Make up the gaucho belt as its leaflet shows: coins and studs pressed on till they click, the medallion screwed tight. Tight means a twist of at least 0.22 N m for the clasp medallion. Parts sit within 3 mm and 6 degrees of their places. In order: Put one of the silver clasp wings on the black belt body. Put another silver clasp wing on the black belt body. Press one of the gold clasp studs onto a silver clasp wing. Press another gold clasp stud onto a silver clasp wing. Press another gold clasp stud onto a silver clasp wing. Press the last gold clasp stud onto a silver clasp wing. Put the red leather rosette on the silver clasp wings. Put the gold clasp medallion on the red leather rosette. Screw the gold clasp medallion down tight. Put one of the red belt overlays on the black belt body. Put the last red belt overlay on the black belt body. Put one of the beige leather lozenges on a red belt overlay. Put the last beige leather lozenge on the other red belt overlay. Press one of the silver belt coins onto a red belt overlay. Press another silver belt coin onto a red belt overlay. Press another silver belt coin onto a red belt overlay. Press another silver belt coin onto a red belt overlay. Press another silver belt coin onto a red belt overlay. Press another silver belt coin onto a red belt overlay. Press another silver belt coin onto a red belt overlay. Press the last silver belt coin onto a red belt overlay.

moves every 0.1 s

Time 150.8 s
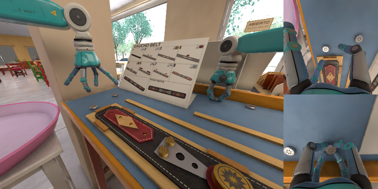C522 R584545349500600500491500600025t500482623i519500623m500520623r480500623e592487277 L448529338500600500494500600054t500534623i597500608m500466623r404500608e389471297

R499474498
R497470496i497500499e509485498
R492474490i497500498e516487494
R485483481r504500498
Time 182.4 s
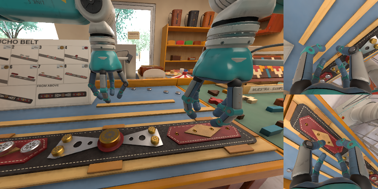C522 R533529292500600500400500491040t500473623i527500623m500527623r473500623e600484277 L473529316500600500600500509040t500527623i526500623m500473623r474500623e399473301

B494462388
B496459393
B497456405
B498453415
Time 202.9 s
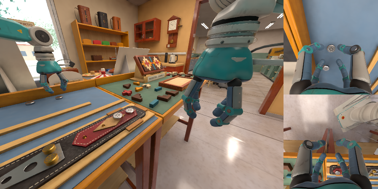C522 R533529292500600500400500491040t500473623i527500623m500527623r473500623e602484273 L396537355500600500600500506049t500531623i531500623m500469624r469500623e374474286

hold
L501497499
hold
hold
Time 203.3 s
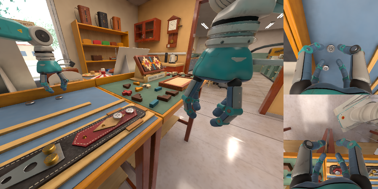C522 R533529292500600500400500491040t500473623i527500623m500527623r473500623e602484273 L396537355500600500600500506049t500531623i531500623m500469624r469500623e374474286

hold
L498509498t500495500i495500500m500506500r506500500
L496519496
L498521496t500495500i495500500m500506500
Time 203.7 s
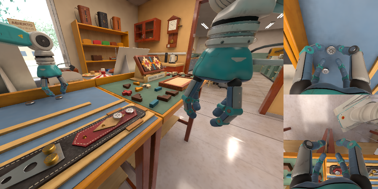C522 R533529292500600500400500491040t500473623i527500623m500527623r473500623e602484273 L395543354500600500600500506041t500527623i528500623m500473624r473500623e374475286

L501516497t500495500i495500500m500506500r506500500
R500498499 L502510498t500495500i495500500m500506500r506500500
L501505499t500495500i495500500m500506500r506500500
Lt500495500i495500500m500506500r506500500
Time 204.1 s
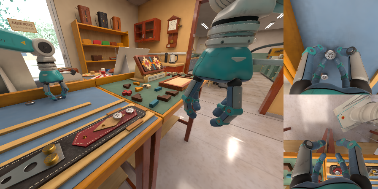C522 R533529292500600500400500491040t500473623i527500623m500527623r473500623e602484273 L396547354500600500600500506030t500522623i523500623m500479624r479500624e374478286

Lt500495500i495500500m500506500r506500500
Lt500495500i495500500m500506500r506500500
Lt500498499i497500499m500504498r504500498
Lt500498498i496500497m500505497r504500497
hold
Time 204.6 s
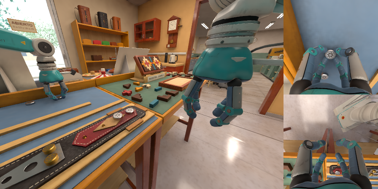C522 R533529292500600500400500491040t500473623i527500623m500527623r473500623e602484273 L396547354500600500600500506026t500520623i521500624m500481624r482500624e374478286

L500498499i496500498
L500492498m500504499
L500484498
L500474498
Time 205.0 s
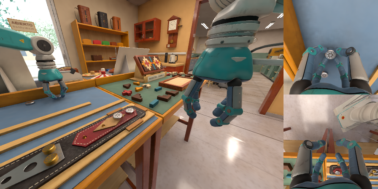C522 R533529292500600500400500491040t500473623i527500623m500527623r473500623e602484273 L396545353500600500600500506026t500520623i521500623m500481623r482500623e373477285

L502469497
L507472493
L514480488
L524488482
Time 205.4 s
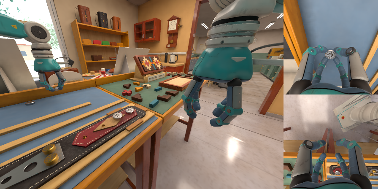C522 R533529292500600500400500491040t500473623i527500623m500527623r473500623e602484273 L399534351500600500600500506026t500520623i521500623m500481624r482500623e372472284

L534495476e497493496
L540499471e498494497
L541501469500500500500
L543499469
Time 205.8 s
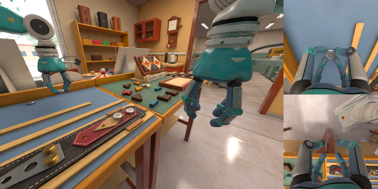C522 R533529292500600500400500491040t500473623i527500623m500527623r473500623e602484273 L415534339500600500600500506026t500520623i521500623m500481624r482500623e371470283

L544496469
L542496469
L541496468
L541497468
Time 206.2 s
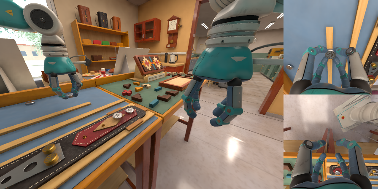C522 R533529292500600500400500491040t500473623i527500623m500527623r473500623e602484273 L433533326500600500600500506026t500520623i521500623m500481624r482500623e374470286

L541499468m501504498r503500499
L542499469
L543498470e525502520
L544498470e532503522
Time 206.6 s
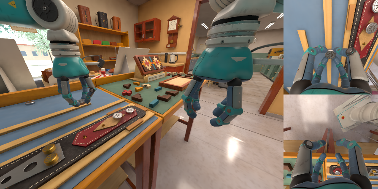C522 R533529292500600500400500491040t500473623i527500623m500527623r473500623e602484273 L452533313500600500600500506026t500520623i521500623m500481623r482500623e382472293

L544499470
L540500471
L532502474
L521506482
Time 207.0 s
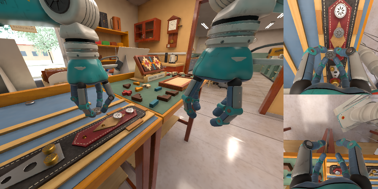C522 R533529292500600500400500491040t500473623i527500623m500527623r473500623e602484273 L469534302500600500600500506026t500520623i521500623m500481623r482500623e396475302

L512510490
L505510496
L502507499
L500503499
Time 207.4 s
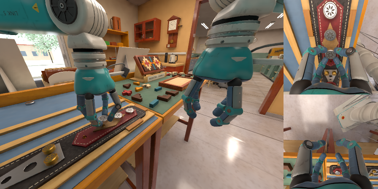C522 R533529292500600500400500491040t500473623i527500623m500527623r473500623e602484273 L472538299500600500600500506025t500520623i521500623m500481623r482500623e400479303

L500501499
hold
Li496501499m501503499r502501500
hold
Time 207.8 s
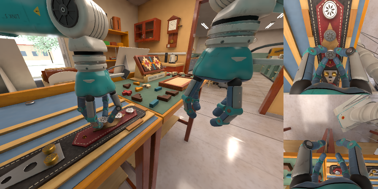C522 R533529292500600500400500491040t500473623i527500623m500527623r473500623e602484273 L472539299500600500600500506025t500520623i521500623m500481623r482500623e400479303

L499498499
hold
L499499499
L499500498
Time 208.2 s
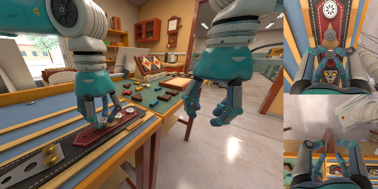C522 R533529292500600500400500491040t500473623i527500623m500527623r473500623e602484273 L472539299500600500600500506026t500520623i521500623m500481623r481500624e400479303

L500502498
L500503499i496501499m501503499r503501499
L500504500i496501499m501503499r503501499
L500504499
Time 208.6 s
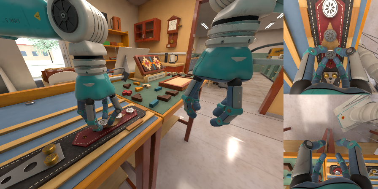C522 R533529292500600500400500491040t500473623i527500623m500527623r473500623e602484273 L472541299500600500600500506026t500520623i521500623m500481623r482500624e400480303

hold
hold
hold
L501493498i498501499m501502499r501501499
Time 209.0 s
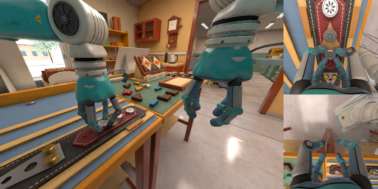C522 R533529292500600500400500491040t500473623i527500623m500527623r473500623e602484273 L472542299500600500600500506026t500520623i521500623m500481623r482500624e400481303

L501485497t500501500i500500501m500501500r501500500
L501477498t500502500i501500500m500499500r498500500
L500474500t500508500i507500500m500491500r490500500
L500475501t500506501i506500500
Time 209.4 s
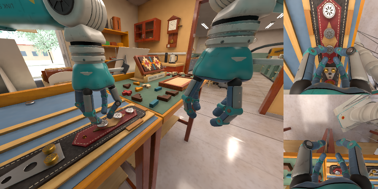C522 R533529292500600500400500491040t500473623i527500623m500527623r473500623e602484273 L472534299500600500600500506029t500522622i522500624m500480623r480500623e400476303

L500478501m500493500
L500486500t500502501i502500500r497500500
Lt500501500r499500500
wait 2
L500498499
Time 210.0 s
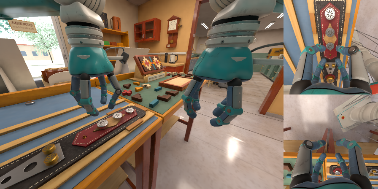C522 R533529292500600500400500491040t500473623i527500623m500527623r473500623e602484273 L472529299500600500600500506040t500527623i527500623m500473623r473500623e400473303

R499498499 L499498499 B500499501
B498499510
B494499527
B491500544
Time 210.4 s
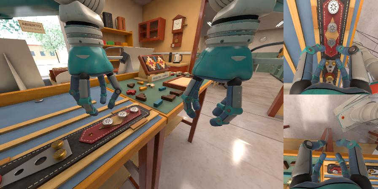C522 R532529292500600500400500491040t500473623i527500623m500527623r473500623e602484273 L472528299500600500600500506040t500527623i527500623m500473623r473500623e399473302

R498498498 L498498497 B490501550
B490503550
B492504545
B496506530
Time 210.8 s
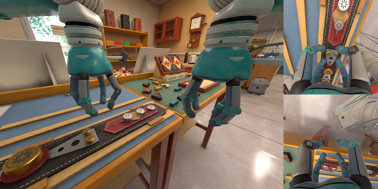C522 R532529292500600500400500491040t500473623i527500623m500527623r473500623e602484274 L472529299500600500600500506040t500527623i527500623m500473623r473500623e399473303

hold
R501499500 L501499501
hold
hold
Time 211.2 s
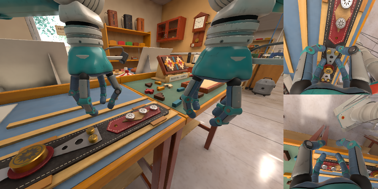C522 R532529292500600500400500491040t500473623i527500623m500527623r473500623e602484274 L472528299500600500600500506040t500527623i527500623m500473623r473500623e399473303

hold
hold
hold
hold
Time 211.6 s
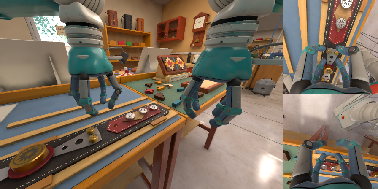C522 R532529292500600500400500491040t500473623i527500623m500527623r473500623e602484273 L472529299500600500600500506040t500527623i527500623m500473623r473500623e399473303

L492499507500501500500t500504500i504500500m500496500r496500500 B500500500
L484500517t500505500i505500500m500495500r495500500
L474502527500502500500t500504500m500496500
L468504533500503500500
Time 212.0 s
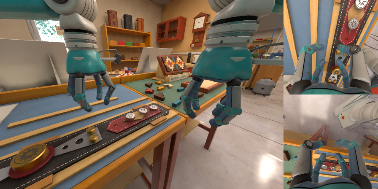C522 R532529292500600500400500491040t500473623i527500623m500527623r473500623e602484273 L464530308500600499600500503049t500531623i531500623m500469623r469500623e393473300

L465504536501503500500r499500500
L464502536501503500500
L463500535500503500500
R500499499 L463499533500503500500
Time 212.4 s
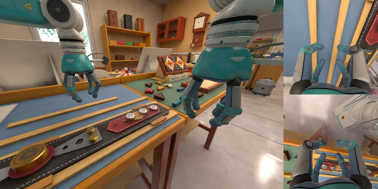C522 R532529292500600500400500491040t500473623i527500623m500527623r473500623e602484273 L448531323500600499600500499049t500531623i532500623m500469623r469500623e383473294

L463500535501503500500
L463500537501503500500
L462501538501503500500
L463502537501503500500
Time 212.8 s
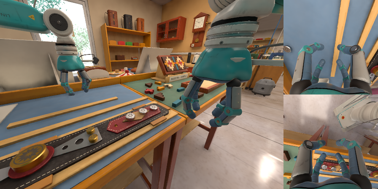C522 R532529292500600500400500491040t500473623i527500623m500527623r473500623e602484273 L432532339501600500600499494049t500531623i532500623m500469623r469500623e378473290

L463503536500503501500
L464504535500504501500
L464503535501504500500
L464502534501503500500
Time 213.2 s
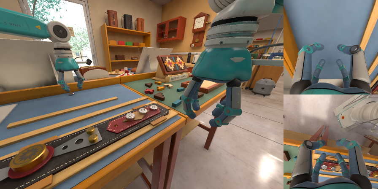C522 R532529292500600500400500491040t500473623i527500623m500527623r473500623e602484273 L416535355501600500599499489049t500531623i532500623m500469623r469500623e380475291

L466500532501503500500
L471500528
L479503519501501501500
L488507509500501501500
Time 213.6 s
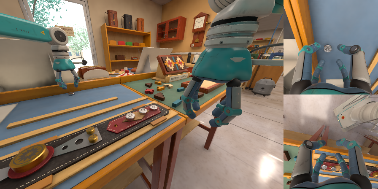C522 R532529292500600500400500491040t500473623i527500623m500527623r473500623e602484273 L405536365500600500599500487049t500531623i532500623m500469623r469500623e385477295

L494506503
L496503501
hold
hold
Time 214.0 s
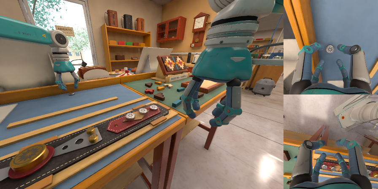C522 R532529292500600500400500491040t500473623i527500623m500527623r473500623e602484273 L404538366500600500599500486049t500531623i532500623m500469623r469500623e386478296

hold
L498509499t500495500i494500500m500505500r505500500
L496518500
L496520500t500495500m500505500r505500500
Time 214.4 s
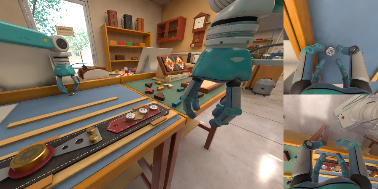C522 R532529292500600500400500491040t500473623i527500623m500527623r473500623e602484273 L403543366500600500599500486041t500527623i527500623m500472623r472500623e386480296

L497515499t500495500i494500500m500505500r505500500
L498509499501500500500t500495500i494500500m500505500r505500500
L499504499t500495500i494500500m500505500r505500500
L500501499t500495500i494500500m500505500r505500500
